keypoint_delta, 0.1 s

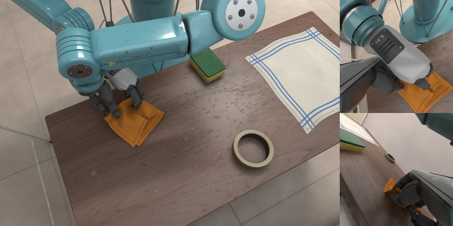R -90 574 335, 20 96 -19, 70 -27 -66, 1, tips 17 40 123, 22 55 126, 4 56 125. L -140 563 296, 36 87 -35, 63 -50 -60, 1, tips 16 -35 125, 26 -50 125, 4 -51 126. Camera 1099, 0 89 46, 100 0 0

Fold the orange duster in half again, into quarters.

R501497499503498497497501502t500515494i499487495m500495497 L503495497495505505500500500t502475491i493514494m501510495
